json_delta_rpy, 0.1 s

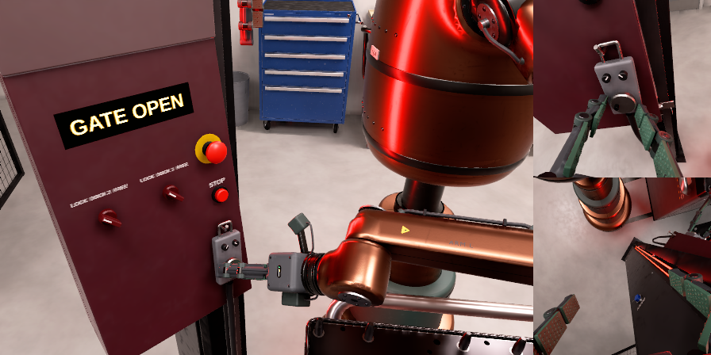R 427 51 1311, 0 0 -100, 0 100 0, 138. L 411 391 962, 76 -42 -50, -65 -52 -55, 51. Camera 293 922 1523, 10 -83 -54, -99 -12 0

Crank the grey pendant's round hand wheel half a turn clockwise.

{"left": {"position": {"x": -0.5, "y": 0.4, "z": -0.3}, "grip": 0.38}}
